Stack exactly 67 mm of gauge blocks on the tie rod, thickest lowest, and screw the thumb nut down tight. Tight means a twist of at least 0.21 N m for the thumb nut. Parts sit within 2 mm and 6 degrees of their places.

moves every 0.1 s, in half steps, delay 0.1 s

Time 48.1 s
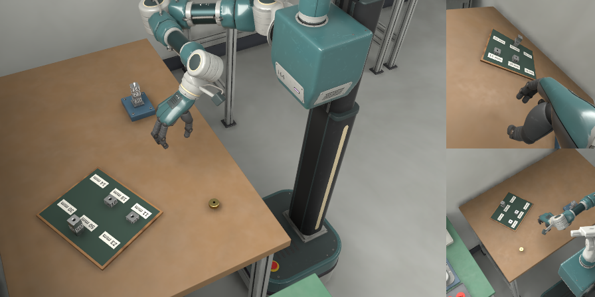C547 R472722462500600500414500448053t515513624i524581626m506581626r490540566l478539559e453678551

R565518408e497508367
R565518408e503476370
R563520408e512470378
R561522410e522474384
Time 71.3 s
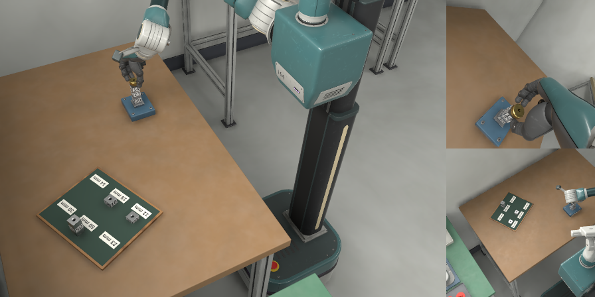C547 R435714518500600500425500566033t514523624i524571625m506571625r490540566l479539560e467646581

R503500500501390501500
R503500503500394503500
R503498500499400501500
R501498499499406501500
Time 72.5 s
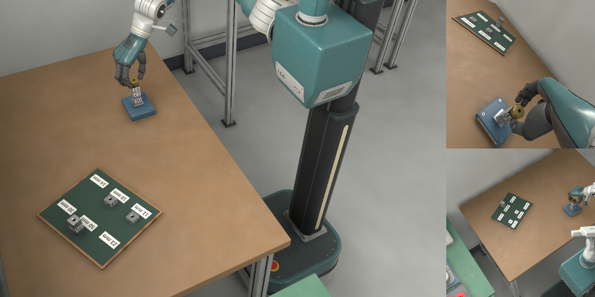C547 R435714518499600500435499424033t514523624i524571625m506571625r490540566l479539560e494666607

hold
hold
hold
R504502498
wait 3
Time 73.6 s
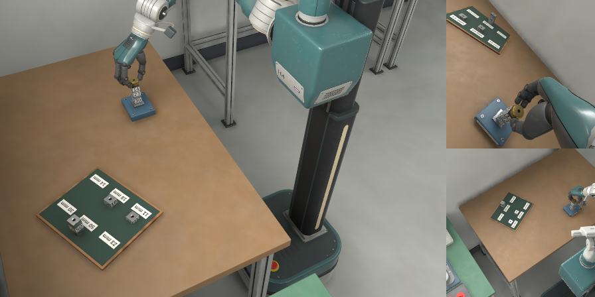C547 R435714518499600500428499431026t515526624i524567625m506567625r490540566l479539560e493666607

R504500498500542500500t500501500i500499500m500499500
R504500498500570500500t501506499i500498499m500498499r500500499l500500499
R504498498500590500500t502512497i499495498m500494497r500500497l500500497
R503498497499600499500t502515496i499492498m499492497
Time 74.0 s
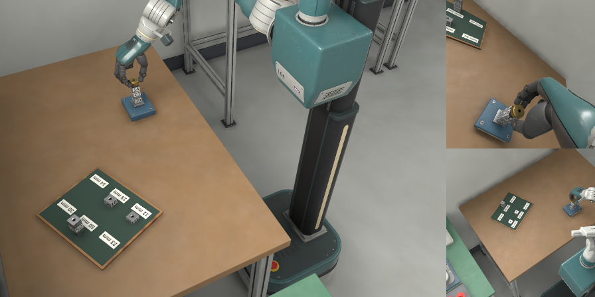C547 R435714518500600500407500462023t515528624i524565625m507565626r490540565l479539559e491665606

R501498499499606499500m499492497r500500497l501501497e422448434
R501498499500610500500t502515496i499491498m499491497r500500497
R503498497500612500500l501501498
R503498497500614500500r500500497l500500498e428458404
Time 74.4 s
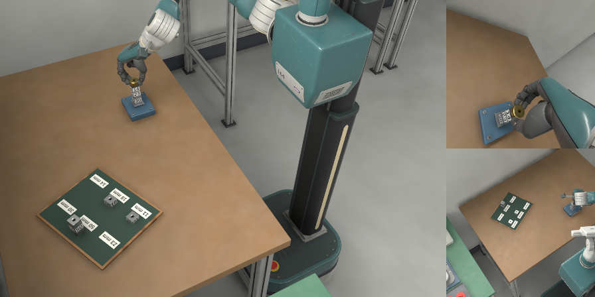C547 R435714518499600499408500538020t514528624i524563625m506564625r490540561l479540555e475655593

R501498499500614497500t503516496l500500498
R503498497500612497500i498493498r500501497l500500498e454476417
R504498498500612497500e469466431
R504498498500612497500r500501498l500501498
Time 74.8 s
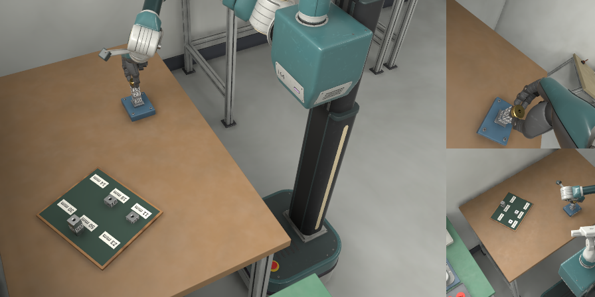C547 R435714518499600499465500594020t514528624i524564625m506564625r490540558l479540553e462648574

R504498498499614499500e483496460
R504498498499614499500
R504498498497612497500i499492497r500501499l500501499
R501500499497612497500e499514504
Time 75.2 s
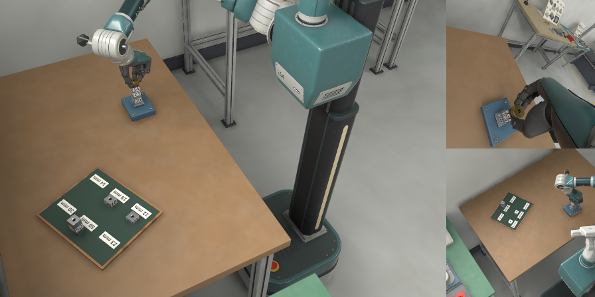C547 R435714518499600500546500589020t515529624i523564625m506564625r490541557l478541551e459646565

R503498500497612500500
R504498498499612501500r499502500
R503498500499612499500
R503498500499610499500
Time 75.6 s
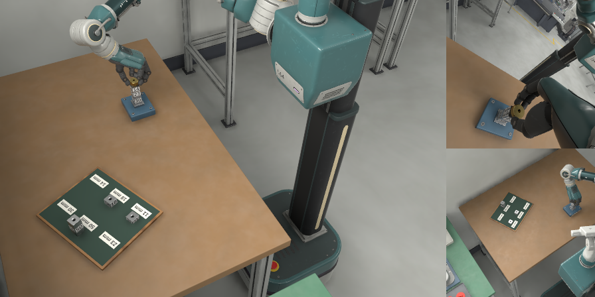C547 R435714518499600500596501527020t515528624i524564625m506564625r490543556l478542551e459649569

R503498500497610500500
R503498500497612500500
R503498500497612500500
R501498499497612500500
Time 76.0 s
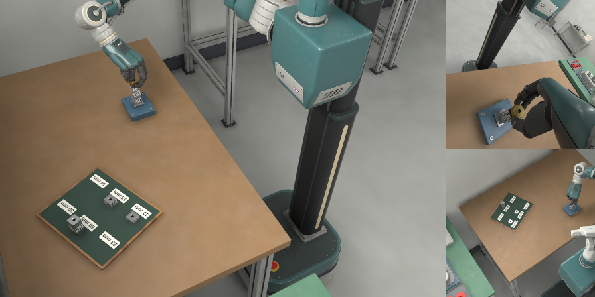C547 R435714518500600500585500448020t515529624i524564625m506564625r490543556l478542551e467653582

R501498499499612501500
R503498500500610500500
R503498500497608500500
R503498500497602500500
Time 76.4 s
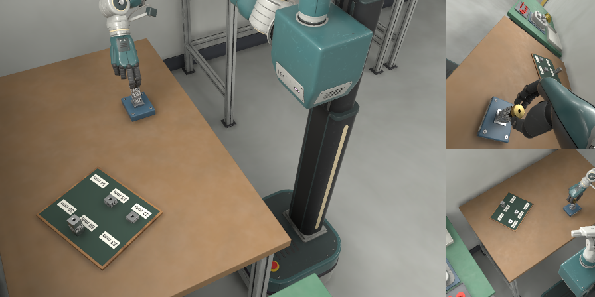C547 R435714518500600501520501402020t515529624i524564625m506564625r490543556l478542551e481659598

R501498499497588500500
R503498497499554501500
R503496497499520501500
R503498497500504500500
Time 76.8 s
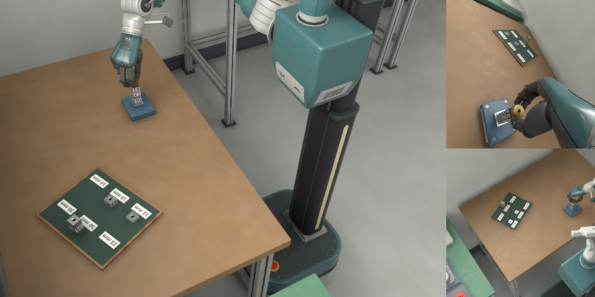C547 R435714518499600500469499405020t515529624i524564625m506564625r490543556l478542551e491665606

hold
hold
R501498499500512500500t500512497i499494499m500494498
R501498499500522500500t500504499i500498499m500498499
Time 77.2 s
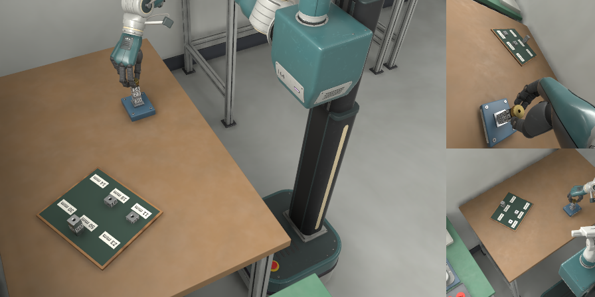C547 R435714518499600500467500405020t515528624i524564625m506563625r490543556l478542551e491665606

R503498500500518500500t500499500i500501500m500501500
R503498500500502500500i500502500m500501500
R503500500500468500500t501499500i500502500m500502500
R503500500501434501500t500498500i500503500m500503500
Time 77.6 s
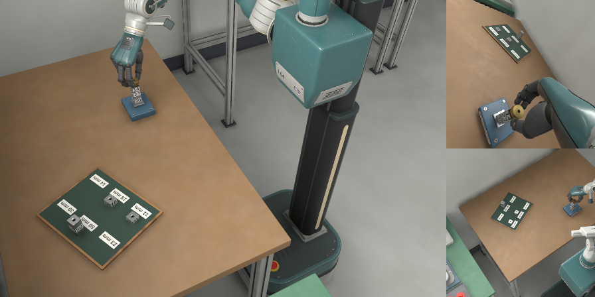C547 R435714518500600500462499408024t515526625i524566625m506565626r490543556l478542551e492665606

R501500499501412501500t500496500i500505500m500506500r500499501l500499501e456474468
R503498497501398501500r500500503
R503498497501392501500i500502500r500499504l500499504e432460443
R504500498501390501500l501497505
